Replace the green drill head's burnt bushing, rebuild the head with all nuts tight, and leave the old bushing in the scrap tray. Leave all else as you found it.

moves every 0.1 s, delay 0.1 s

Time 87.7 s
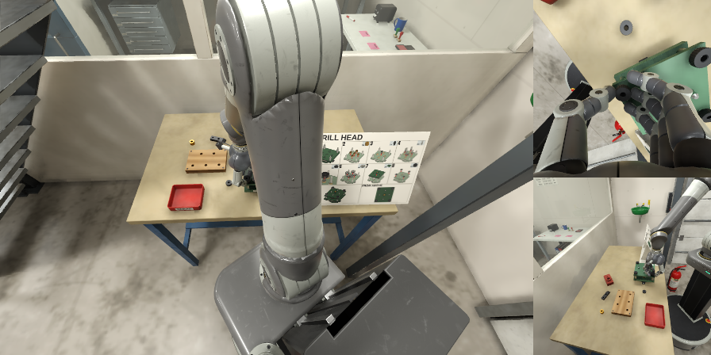C554 R479667371500600500520500598023t500478676i530516676m500523678r470515676e501524309 E464555

R500500502500450500500
R500499502500450500500t500509497
R500499502500451500500m500491498r500499500
R500500502500451500500t500510497i500499500
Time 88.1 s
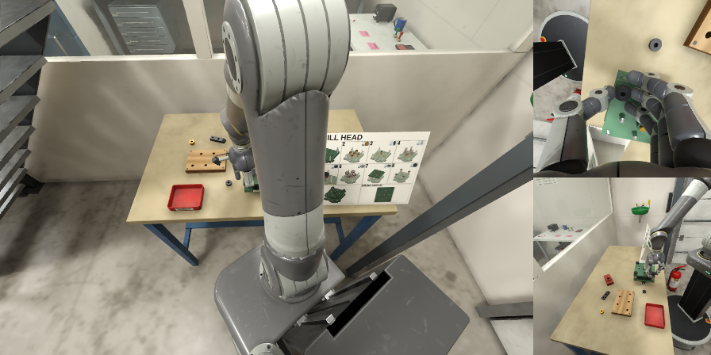C554 R479667371500600500455500589023t500477676i530517676m500523678r470516676e502524310 E464555

R500500502500451500500
R499499502500450500500
R499499501500450500500t500509497i500501500r500501500
R499500501500451500500t500508497m500492497
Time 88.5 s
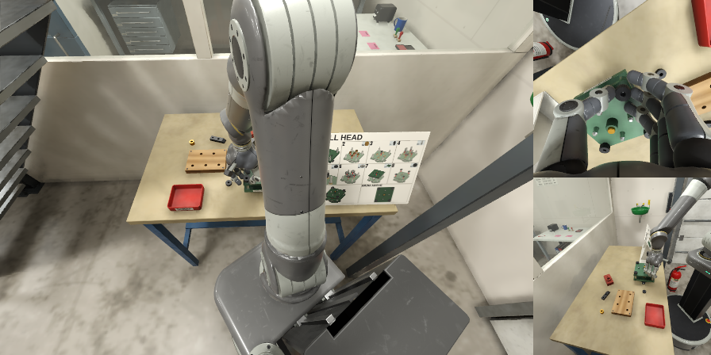C554 R479667371500600500406500533023t500477676i530516676m500523679r470515676e504524310 E464555

R499500501500451500500t500507498i500502501m500493498
R499500501500451500500r500501501
R499500501500450500500t500508497
R499500501500450500500m500492498
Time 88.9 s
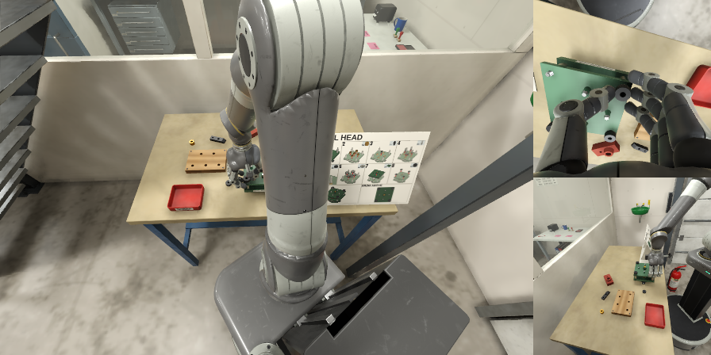C554 R479667372500600500413500450023t500477676i530518677m500523679r470517677e505524311 E464555

R499500500500451500500t500507498m500493498
R499500500500451500500t500506498
R499500500500450500500
R499500500500462500500t500503499m500496499
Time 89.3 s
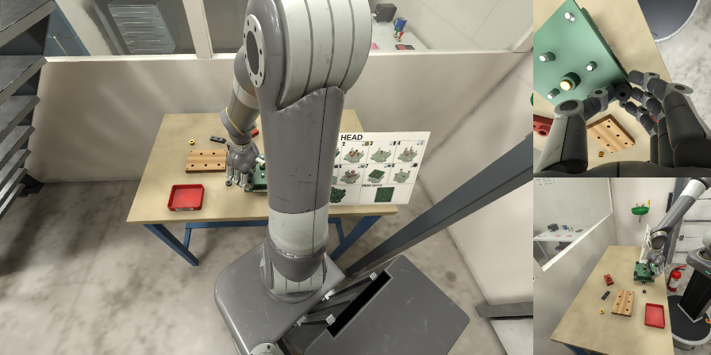C554 R479667372500600500469500405023t500477676i530518677m500523679r470517677e507525311 E464555

R500500500500482500500t500501500m500500501
Rt500499500i500502500m500502500r500502500
Rt500497500i500503500m500503500r500503500
Rt500496499i500505500m500504499r500505500
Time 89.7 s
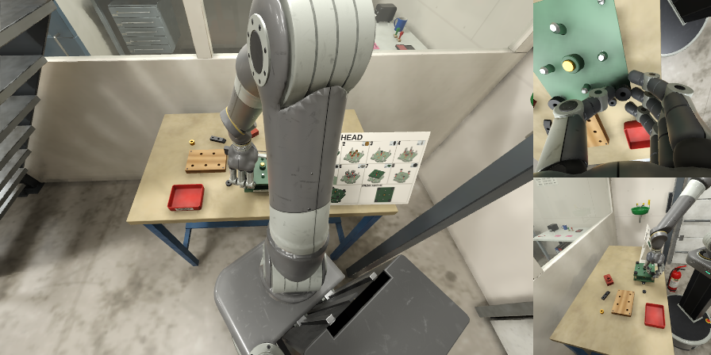C554 R479667372500600500478500403027t500476676i530519677m500525679r470518677e508525312 E464555

Rt500496500i500505500r500505500
Rt500497500m500501500r500506500
Ri500503501m500499500
R500500500500512500500i500502501r500503501
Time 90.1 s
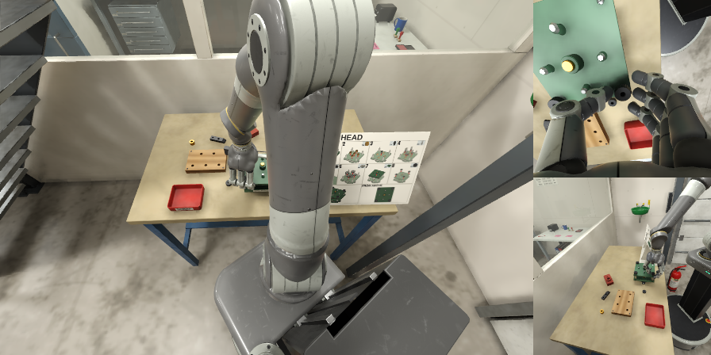C554 R479667372500600500477500403032t500472676i530524677m500528679r470524677e508525312 E464555

R500500500500532500500i500502501r500502501
R500499500500545500500
R500499500500549500500i500501500
R499500500500549500500
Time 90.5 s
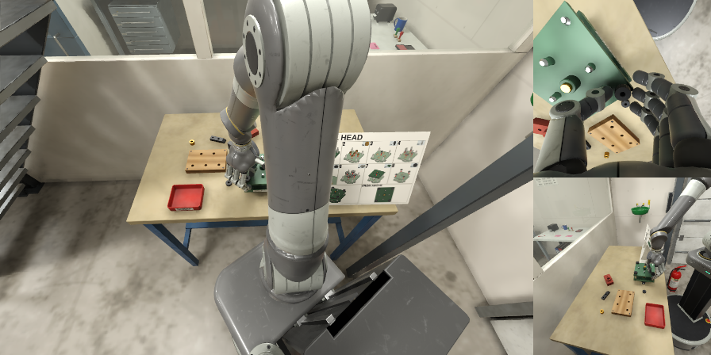C554 R479667372500600500426500433032t500472676i530525678m500527679r470526678e506524311 E464555

R499500500500549500500
R500500500500549500500
R500500500500550500500
R500500500500550500500
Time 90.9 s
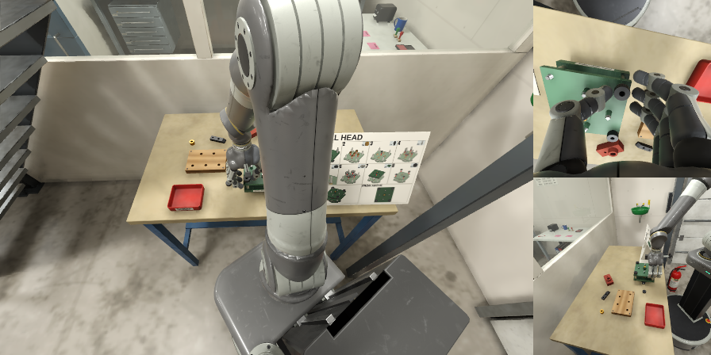C554 R479667372500600500400500503032t500472676i530526678m500527679r470526678e504524310 E464555

R500500500500549500500
R500500500500549500500
R500500499500549500500
R500500499500549500500
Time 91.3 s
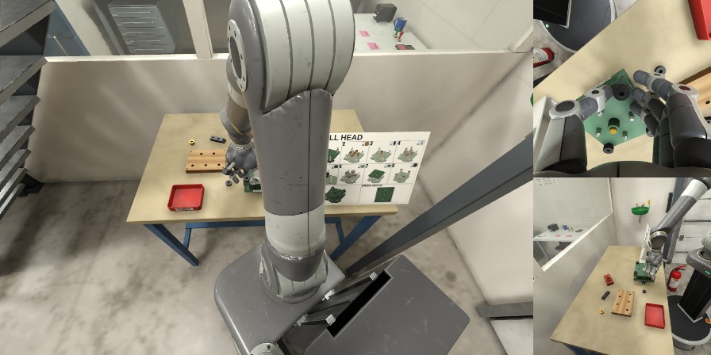C554 R479667372500600500429500571032t500472676i530526678m500527679r470526678e503524310 E464555

R500500500500549500500
R500499500500549500500
R500500500500549500500
R500500500500549500500
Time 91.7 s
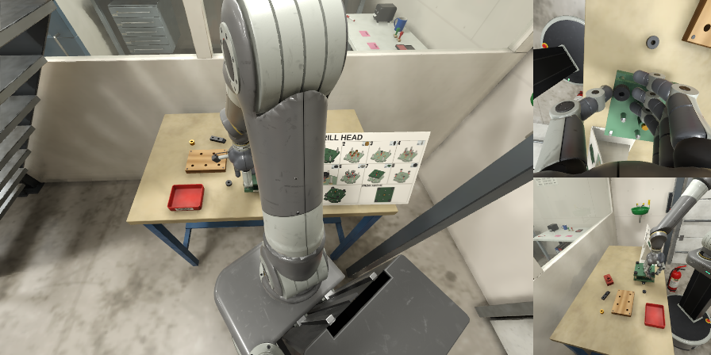C554 R479667372500600500497500600032t500472676i530526678m500527679r470526678e501524309 E464555

R500500500500550500500
R500500500501549500500
R501500500501549500500
R500500500500549500500
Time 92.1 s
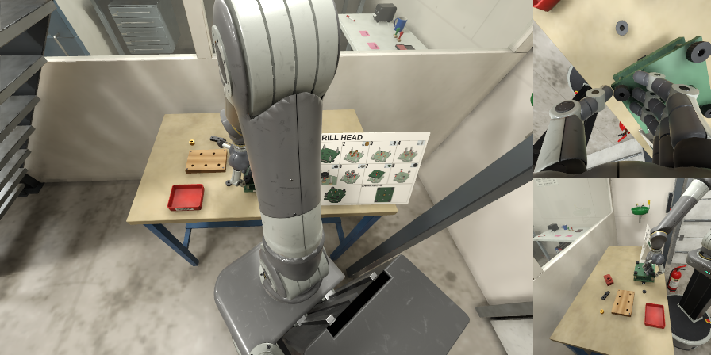C554 R479667372500600500567500574032t500472676i530526678m500527679r470526678e500524308 E464555

R500500500500549500500
R500500500500549500500
R500500500500549500500e499500500
R500500500500550500500
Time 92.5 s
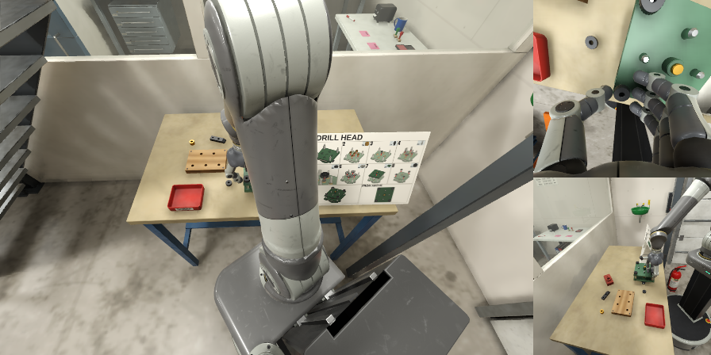C554 R479667372500600500600500507032t500472676i530526678m500527679r470526678e498524308 E464555

R500500500500550500500
R499500500500549500500
R500500500500549500500
R500500500500549500500t500504500i500496500m500495500r500496500
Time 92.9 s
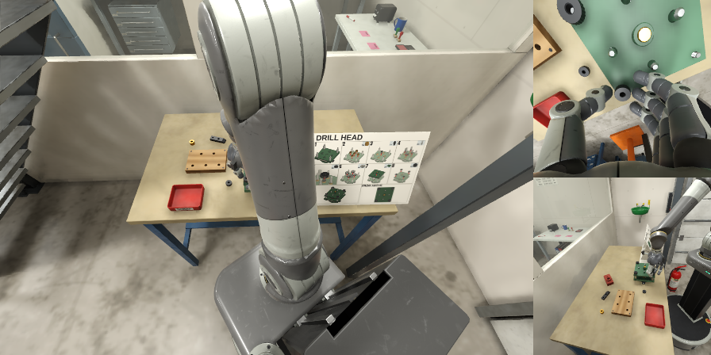C554 R479667372500600500577500436032t500472676i530526678m500527679r470526678e496525307 E464555

R500500500500549500500t500505500i500495500m500494500r500494500
R500500500500548500500t500505500i500495500m500494500
R500500500500534500500t500501499i500500499m500499499r500499499
R500500500500514500500t500503498i500500499m500497498r500500499
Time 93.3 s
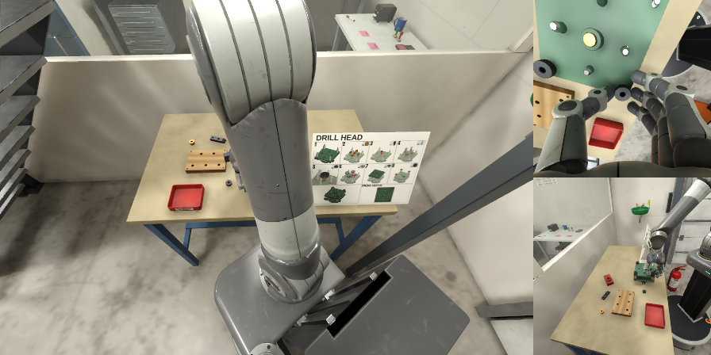C554 R479667372500600500519500402025t500475676i530522678m500524679r470521678e494525306 E464555

R500500500500488499500t500506498i500499499m500496498r500499499
R500500500500464499500t500506498
R500499500500452500500t500506498i500497499m500495498r500498499
R501499500500450500500m500494499r500498500
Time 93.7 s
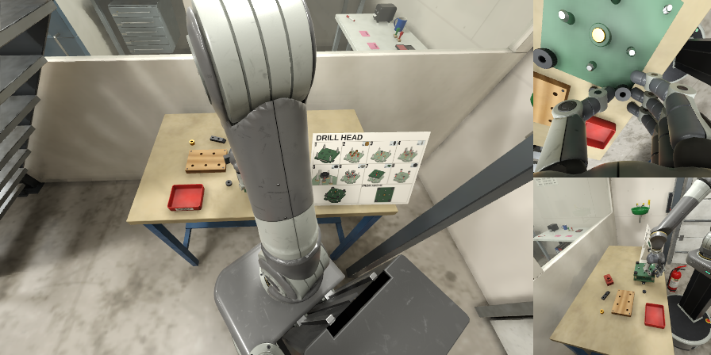C554 R479667372500600500560500420024t500477675i530521677m500524678r470520677e495525307 E464555

R501499500500451500500i500498500
R500499500500451500500t500506498r500499500
R501500500500450500500
R501500500500450500500i500499500r500499499
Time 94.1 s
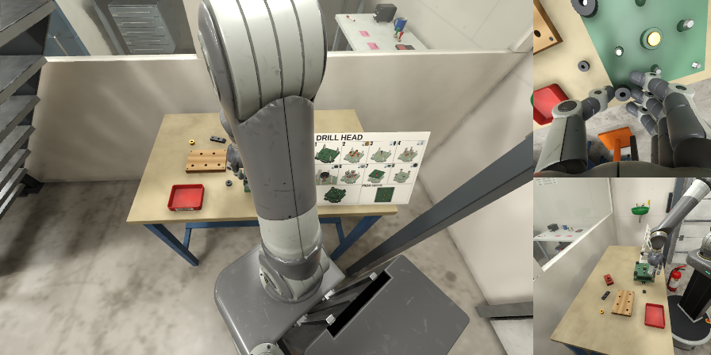C554 R479667372500600500600500493023t500477675i530519677m500523678r470518677e497525308 E464555

R501499500500451500500t500507498m500494498r500499500
R501499500500451500500
R501500501499451500500
R501500501499451500500
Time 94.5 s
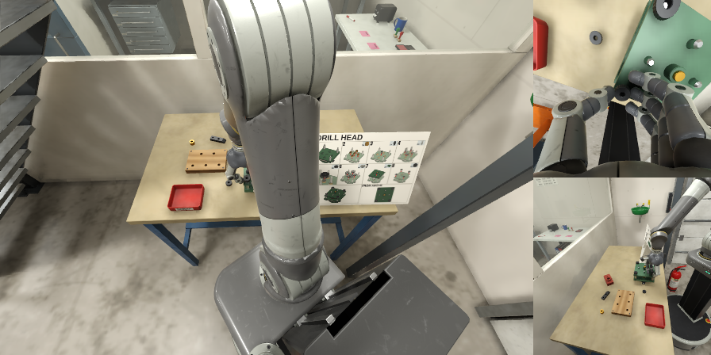C554 R479667372500600500583500556023t500476675i530518677m500523678r470518677e499524308 E464555

R500499501500450501500
R501499501500450501500
R501500501500451500500
R500500501500451500500
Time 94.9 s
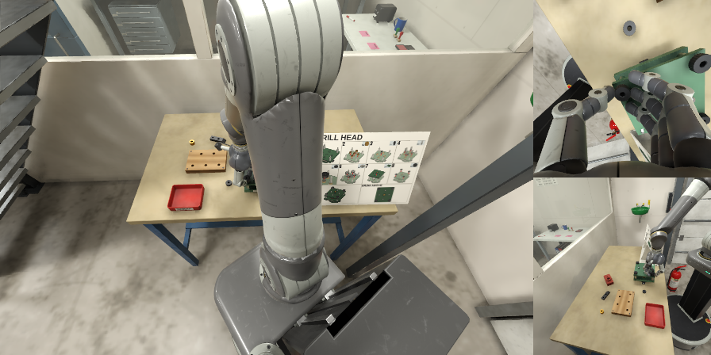C554 R479667371500600500521500598023t500476675i530518677m500523678r470518677e501524309 E464555

R500499501500451500500
R500499501500450500500
R500500501500450500500
R500499501500451500500
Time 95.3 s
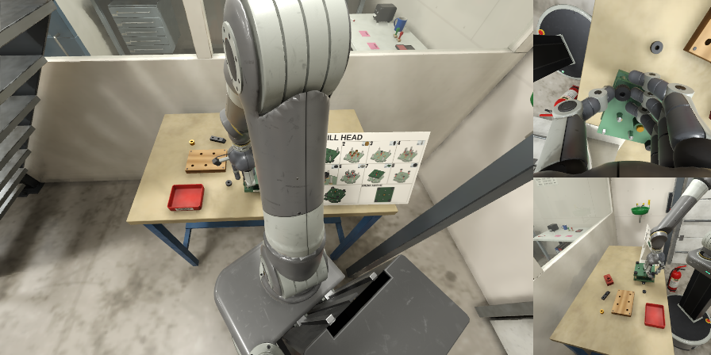C554 R479667371500600500440500580023t500477675i530518677m500523678r470518677e502524309 E464555

R500499501500451500500
R500500501500451500500
R499500501500451500500
R499499501500450500500
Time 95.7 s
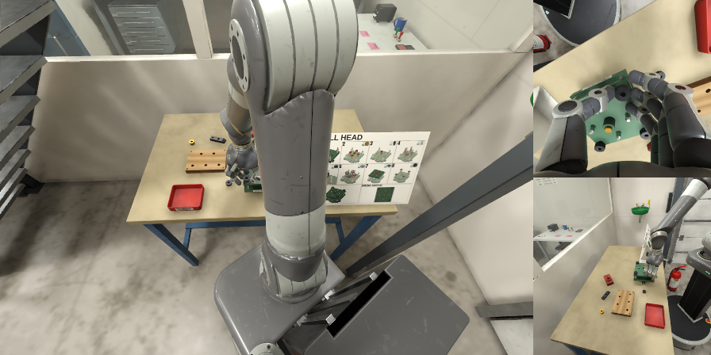C554 R479667371500600500404500526023t500477675i530518677m500523678r470518677e504524310 E464555

R499499501500450500500
R499500501500451500500
R499500500500451500500
R499500500500451500500
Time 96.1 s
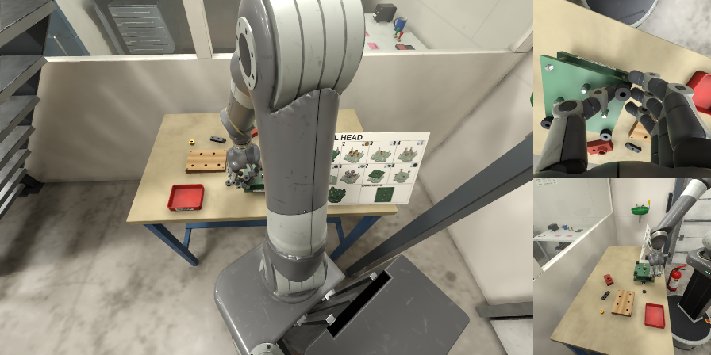C554 R479666372500600500412500452023t500477675i530518677m500523678r470518677e506524310 E464555

R500500500500451500500
R500499500499450500500
R499499500499453500500
R500499500500470500500
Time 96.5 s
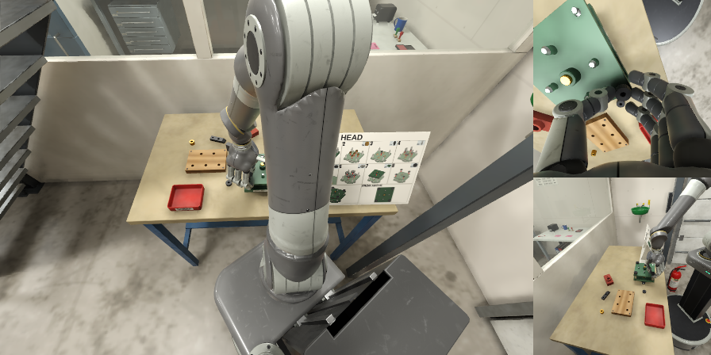C554 R479666372500600500468500405023t500477675i530518677m500524678r470518677e507525311 E464555

R500497499
R500494499
R500491500500500500500
Rm500492498r500499500
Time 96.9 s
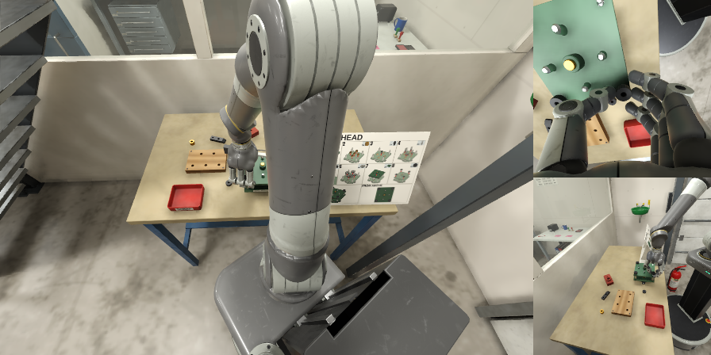C554 R479663372500600500478500403023t500478675i530518677m500524679r470517677e508524309 E464555

R500498500
hold
hold
R499495498500507500500
R498491495500517500500
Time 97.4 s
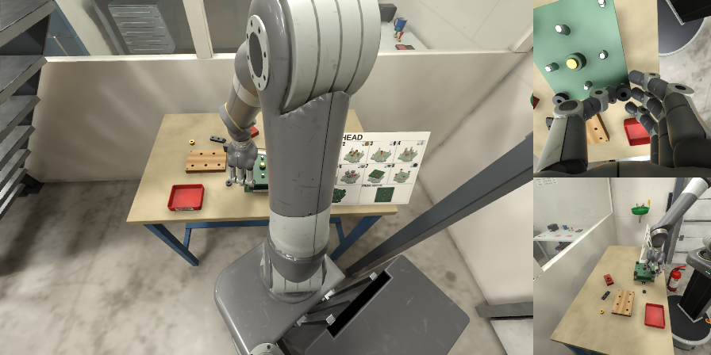C554 R479663372500600500476500403023t500478675i530518677m500525679r470517677e508524308 E464555

R497492490500530500500
R495495487499541500500
R495498486499546501500
R495500486500547501500
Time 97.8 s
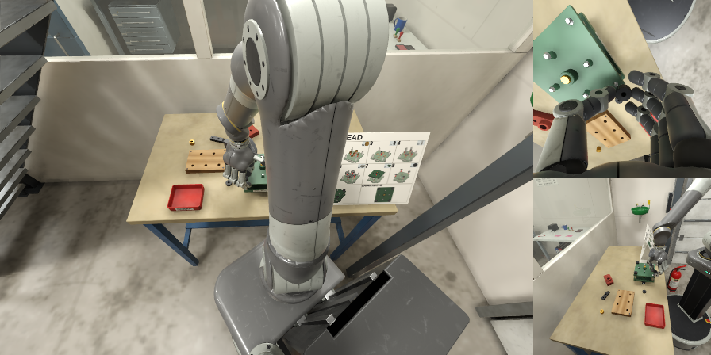C554 R477660366499600499425499434023t500478675i530518677m500525679r470517677e507522302 E464555

R495501486500546500500
R495501486499545500500
R494503487499544501500
R495505487500543501500
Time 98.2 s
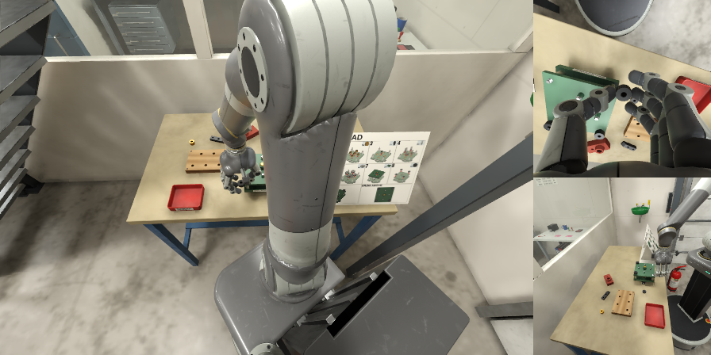C554 R475661361499600500401499489023t500478675i530518677m500525679r470517677e507522298 E464555

R496512488500539500500
R497526491500528500500
R498540495500516501500
R499548499500507501500e490513548
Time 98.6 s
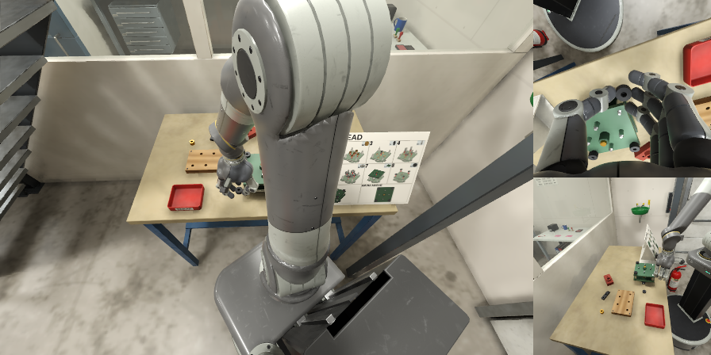C554 R473669357499600501408499538023t500478675i530518677m500525679r470517677e504523306 E464555

R500548500t500505499i500499500m500490497e488517550
R500540500e486517541
R500529499e487514528
R500517499e491509516
